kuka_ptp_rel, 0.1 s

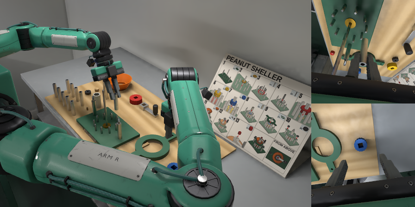R joints 89 73 -85 118 -88 94 -125, 483 -381 150, 0 0 -100, -17 -98 0, 70. L joints 83 25 -82 102 95 -73 155, 535 -42 148, -7 -43 -90, 99 -17 0, 15. Torso joints 628. Camera -71 -777 723, 63 55 -54, 66 -75 1

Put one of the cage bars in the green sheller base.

R: PTP_REL {A1 0.06, A2 -0.01, A3 0.03, A4 -0.02, A5 0.06, A6 0.07, A7 -0.01}
L: PTP_REL {A1 -0.18, A2 -0.06, A3 -0.23, A4 -0.18, A5 -0.17, A6 0.26, A7 -0.16}
L: GRIP(11.6)
